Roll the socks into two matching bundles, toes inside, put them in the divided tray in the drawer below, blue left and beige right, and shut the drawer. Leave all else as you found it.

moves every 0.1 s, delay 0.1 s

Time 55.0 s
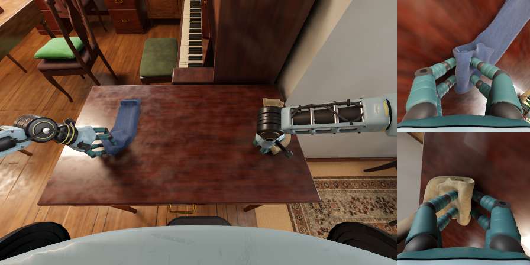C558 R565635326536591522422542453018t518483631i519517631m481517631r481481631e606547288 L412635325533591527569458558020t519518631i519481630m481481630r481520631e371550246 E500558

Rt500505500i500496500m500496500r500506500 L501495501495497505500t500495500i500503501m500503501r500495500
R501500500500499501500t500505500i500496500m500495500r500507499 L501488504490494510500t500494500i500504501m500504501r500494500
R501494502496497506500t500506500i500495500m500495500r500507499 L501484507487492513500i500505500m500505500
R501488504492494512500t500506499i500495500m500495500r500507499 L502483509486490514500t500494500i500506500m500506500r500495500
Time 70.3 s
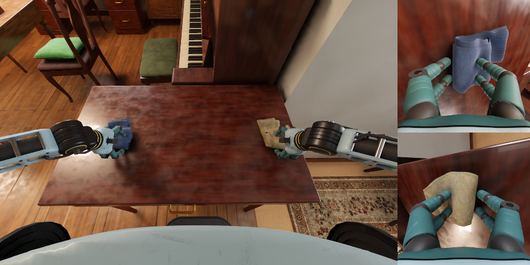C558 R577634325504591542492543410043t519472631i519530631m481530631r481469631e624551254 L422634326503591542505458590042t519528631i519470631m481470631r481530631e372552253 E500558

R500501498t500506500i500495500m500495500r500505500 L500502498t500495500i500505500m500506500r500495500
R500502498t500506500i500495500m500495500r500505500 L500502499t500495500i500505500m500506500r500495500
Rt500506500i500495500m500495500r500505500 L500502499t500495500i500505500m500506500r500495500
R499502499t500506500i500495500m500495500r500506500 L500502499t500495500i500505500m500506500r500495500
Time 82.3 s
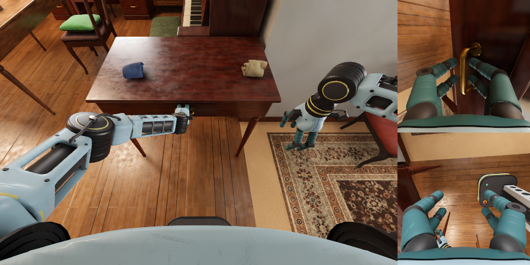C558 R574613321500600500495500400070t518457631i519543631m481544631r481457631e622545262 L479663383500567574501426567017t519515631i519482631m481482631r481516631e435579299 E500558

L499499479497500500500t500494500i500505500m500505500r500494500
L499499471496500500500t500494500i500505500m500505500r500494500e483493501
L499500462495500499500t500498499i500505500m500505500r500498499e480493501
L499500456494500499500i500505500m500505500
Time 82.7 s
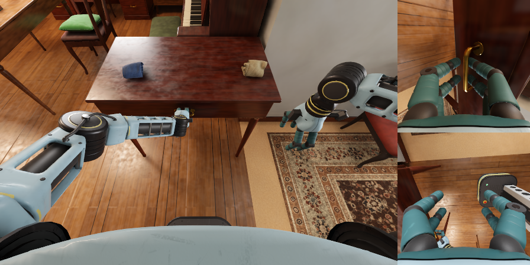C558 R574613321500600500495500400070t518457631i519543631m481544631r481457631e622545261 L479662377500569573501427569007t519511633i519488631m481488631r481512632e431578299 E500558

L499501451493500500500i500505500m500505500
L499501447493500500500i500505500m500505500r500499499
L499500444493500500500t500493497i500506497m500506497r500490496e480497496
L499500443493500500500t500483492i500518489m500518490r500476488e482497496
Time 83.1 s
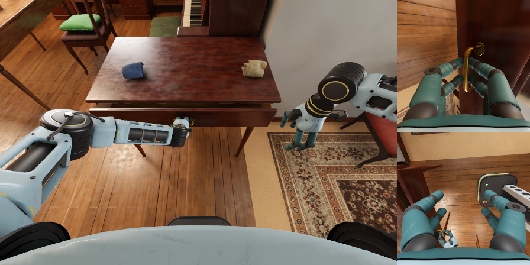C558 R574613321500600500495500400070t518457631i519543631m481544631r481457631e622545262 L479663362500574568500432574003t519512632i519493631m481493631r481514632e423576299 E500558

L499500442492500500500t500475486i500528480m500527480r500465478e485498496
L499500441492500500500t500476486i500530477m500530477r500466477e486500495
L499497440492500500500t500484490i500529478m500528478r500474482
L499498439492500500500t500483490r500474481
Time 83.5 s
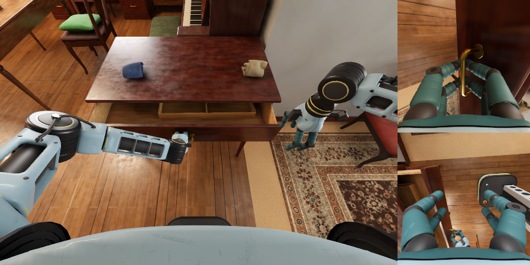C558 R574613321500600500495500400070t518457631i519543631m481544631r481457631e622545261 L479663342501579561500439579000t519502628i519495630m481496630r481502627e417576297 E500558

L499498440492500500500i500532476
L499499440493500500500e494504495
L499499441494500500500e502499501
L499499443496500500500r500473481e510493508
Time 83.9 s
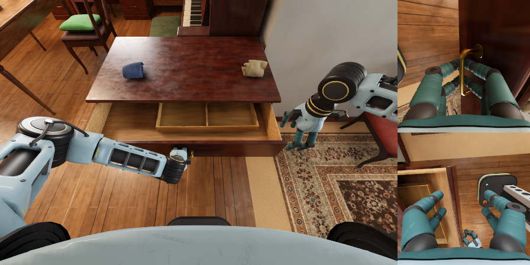C558 R574613321500600500495500400070t518457631i519543631m481544631r481457631e622545262 L479663321501584554500446584000t519502628i519494631m481494631r481502628e413577294 E500558

L499499447497500500500e517491512
L499499452e522491513
L499499459e523493511
L498499465e522495509
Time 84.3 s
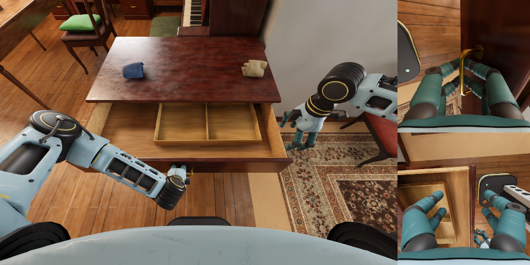C558 R574613321500600500495500400070t518457631i519543631m481544631r481457631e622545262 L479663303501586551500449586000t519502628i519494631m481494631r481502628e418575298 E500558

L498499474e517498506
hold
L499499494
hold
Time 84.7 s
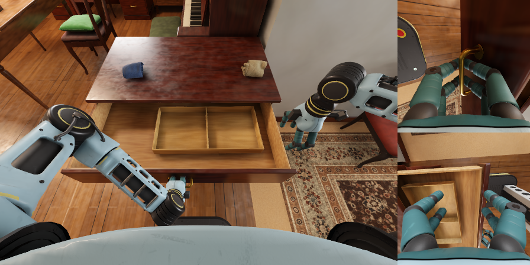C558 R574613321500600500495500400070t518457631i519543631m481544631r481457631e622545262 L479663293501586550500450586000t519502628i519493631m481494631r481502628e424574300 E500558

Lm500533475
hold
Lt500494497i500517490m500517490r500488494
Lt500505502i500498500m500499500r500505502
Lt500517503i500487500m500486500r500517503
hold
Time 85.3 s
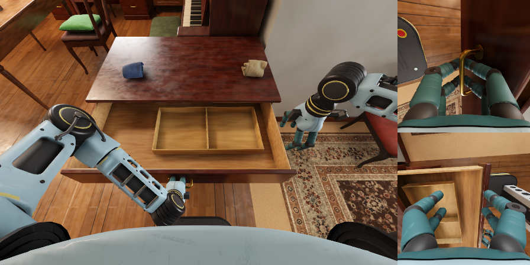C558 R574613321500600500495500400070t518457631i519543631m481544631r481457631e622545262 L479663293500587550500450587000t519505629i519492631m481492631r481505629e425574300 E500558

Lr500513501
Lt500507501m500495500
Lt500505500r500503500
Lt500504500r500502501
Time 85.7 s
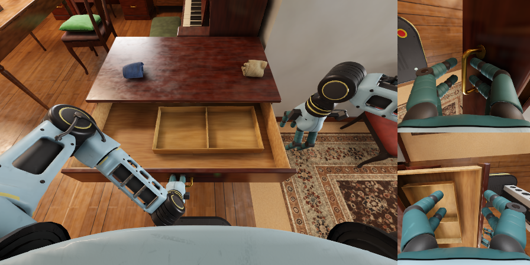C558 R574613321500600500495500400070t518457631i519543631m481544631r481457631e622545262 L479663293500586550500450586022t519519631i519481631m481480631r481519631e425574300 E500558

L499498499t500503500r500502501
L499495497
L500488494
L500479489499500500500t500499500r500499500
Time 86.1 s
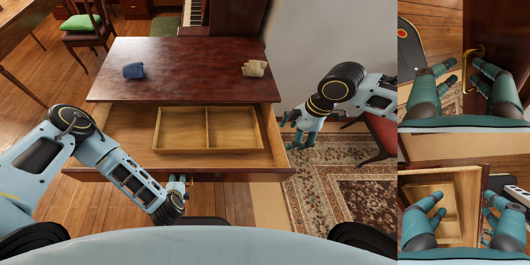C558 R574613321500600500495500400070t518457631i519543631m481544631r481457631e622545262 L479662292501586550500450586026t519523631i519480631m481480631r481521631e424574300 E500558

L499472488497500500500t500498500
L499467490493500500500
L499463495490500501500e486472506
L499460499486500501500t500499500e482465505
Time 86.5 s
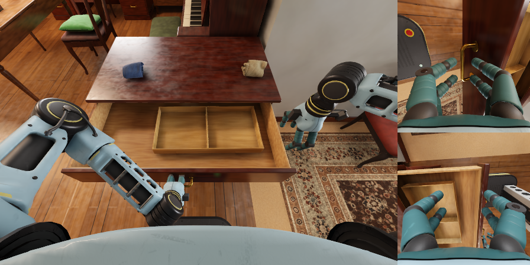C558 R574613321500600500495500400070t518457631i519543631m481544631r481457631e622545262 L479652289501589546500454589024t519521631i519480631m481480631r481520631e422571301 E500558

L499458502483500501500e477460503
L499457505481500500500e473459499
L500464505484500499500
L501477503490500499500
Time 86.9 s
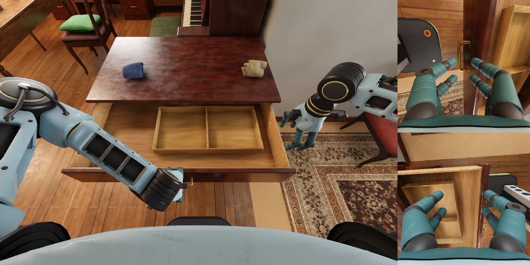C558 R574613321500600500495500400070t518457631i519543631m481544631r481457631e622545262 L478638289500596527501473596024t519520631i519480631m481480631r481520631e415558302 E500558

hold
hold
hold
L499500499
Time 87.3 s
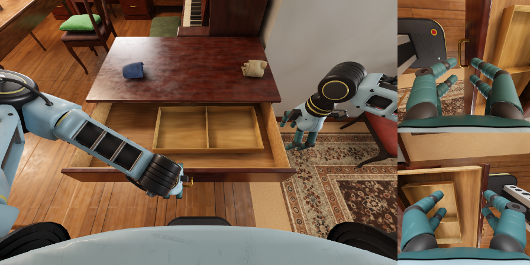C558 R574613321500600500495500400070t518457631i519543631m481544631r481457631e622545262 L479634290500598521500479598024t519520631i519480631m481480631r481520631e411553302 E500558

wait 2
L498500499
hold
L498500500
hold
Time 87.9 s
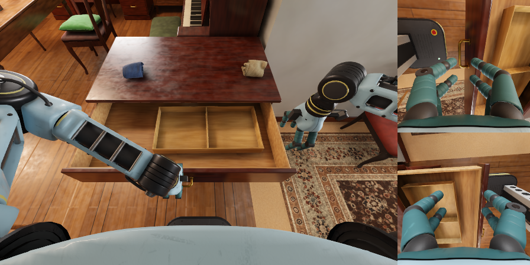C558 R574613321500600500495500400070t518457631i519543631m481544631r481457631e622545262 L479634290500598521500479598024t519520631i519480631m481480631r481520631e411553302 E500558

hold
hold
R497499522500501500500t500495500i500506500m500505500r500494500 L487490515496500500500t500506500i500494500m500494500r500506500
R495499545500502500500t500483500i500517500m500517500r500483500 L474480530492500500500t500518500i500482500m500482500r500518500
R493500562t500480501i500519501m500520501r500480501 L465473542489500500500t500529500i500471500m500471500r500529500
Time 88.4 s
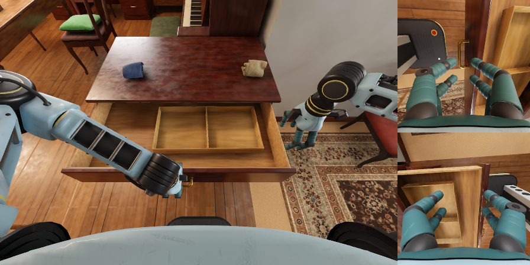C558 R574613323500600500495500400072t518456631i519544631m481544631r481456631e621545264 L477633291500598520501480598026t519521631i519479631m481479631r481520631e409552301 E500558

R492499566501503500500i500518500m500517500r500482500e469495551 L462472546489500500500t500535500i500464500m500464500r500537500
R493499566501503500500t500492500i500510500 L462474546491500500500t500530499i500468499m500468499r500532499
R494499566502503499500r500496499 L463477545492500500500t500518499m500479499
R494499566502503499500 L462481546494500500500
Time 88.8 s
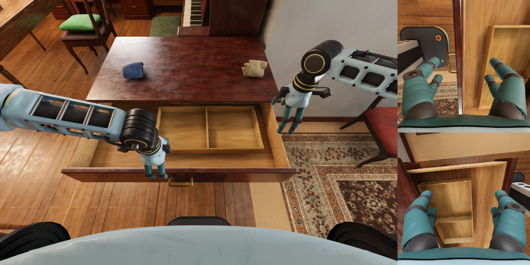C558 R573614345500600499491499400112t518436632i519565631m481564631r481435632e612544281 L465624306500600507501493600098t519559632i519444632m481444632r481556633e394543291 E500558

R494499563m500501500 L461484547495500500500
R495499544502502500500 L459488548
R497499522 L459491548e496496495
L459492548
